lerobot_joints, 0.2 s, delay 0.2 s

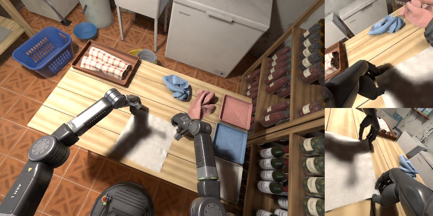R joints 81 14 -89 33 108 -55 -35, 661 -114 23, -11 0 -99, 67 74 -7, 24, tips 15 27 125, 21 66 126, 4 65 126, -12 66 122, -27 68 110. L joints 75 17 -71 43 72 -62 24, 662 130 24, -25 -20 -95, -97 8 24, 24, tips 15 -27 125, 21 -67 126, 4 -66 125, -12 -67 122, -27 -69 110. Torso joints 329. Base. Camera 385 -48 858, 39 5 -92, 34 -93 9
{"right_j1.pos": 80.8, "right_j2.pos": 14.0, "right_j3.pos": -88.7, "right_j4.pos": 33.4, "right_j5.pos": 108.2, "right_j6.pos": -55.3, "right_j7.pos": -35.4, "right_grip.pos": 25, "right_thumb_x.pos": 15.3, "right_thumb_y.pos": 27.1, "right_thumb_z.pos": 125.0, "right_index_x.pos": 21.4, "right_index_y.pos": 66.1, "right_index_z.pos": 125.7, "right_middle_x.pos": 4.3, "right_middle_y.pos": 65.3, "right_middle_z.pos": 125.7, "right_ring_x.pos": -12.3, "right_ring_y.pos": 65.8, "right_ring_z.pos": 121.6, "right_little_x.pos": -27.4, "right_little_y.pos": 67.9, "right_little_z.pos": 109.5, "left_j1.pos": 75.2, "left_j2.pos": 16.5, "left_j3.pos": -71.1, "left_j4.pos": 42.8, "left_j5.pos": 71.7, "left_j6.pos": -62.5, "left_j7.pos": 24.2, "left_grip.pos": 25, "left_thumb_x.pos": 15.2, "left_thumb_y.pos": -27.3, "left_thumb_z.pos": 124.5, "left_index_x.pos": 21.2, "left_index_y.pos": -66.5, "left_index_z.pos": 125.6, "left_middle_x.pos": 3.7, "left_middle_y.pos": -66.4, "left_middle_z.pos": 125.2, "left_ring_x.pos": -12.3, "left_ring_y.pos": -67.1, "left_ring_z.pos": 121.6, "left_little_x.pos": -27.1, "left_little_y.pos": -68.8, "left_little_z.pos": 109.5, "t1.pos": 329.3, "forward.pos": 0.0, "left.pos": 0.0, "turn_left.pos": 0.0}

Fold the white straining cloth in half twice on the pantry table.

{"right_j1.pos": 81.0, "right_j2.pos": 16.7, "right_j3.pos": -89.3, "right_j4.pos": 37.6, "right_j5.pos": 106.7, "right_j6.pos": -52.5, "right_j7.pos": -32.8, "right_grip.pos": 23, "right_thumb_x.pos": 14.6, "right_thumb_y.pos": 28.5, "right_thumb_z.pos": 125.1, "right_index_x.pos": 21.5, "right_index_y.pos": 65.8, "right_index_z.pos": 125.7, "right_middle_x.pos": 4.5, "right_middle_y.pos": 65.7, "right_middle_z.pos": 125.8, "right_ring_x.pos": -12.6, "right_ring_y.pos": 65.1, "right_ring_z.pos": 121.3, "right_little_x.pos": -27.4, "right_little_y.pos": 68.0, "right_little_z.pos": 109.5, "left_j1.pos": 75.6, "left_j2.pos": 15.7, "left_j3.pos": -72.1, "left_j4.pos": 41.7, "left_j5.pos": 69.4, "left_j6.pos": -60.5, "left_j7.pos": 23.7, "left_grip.pos": 25, "left_thumb_x.pos": 15.1, "left_thumb_y.pos": -27.5, "left_thumb_z.pos": 124.5, "left_index_x.pos": 21.3, "left_index_y.pos": -66.4, "left_index_z.pos": 125.6, "left_middle_x.pos": 3.7, "left_middle_y.pos": -66.9, "left_middle_z.pos": 125.9, "left_ring_x.pos": -12.4, "left_ring_y.pos": -67.0, "left_ring_z.pos": 122.0, "left_little_x.pos": -27.1, "left_little_y.pos": -68.9, "left_little_z.pos": 109.5, "t1.pos": 329.3, "forward.pos": 0.0, "left.pos": 0.0, "turn_left.pos": 0.0}
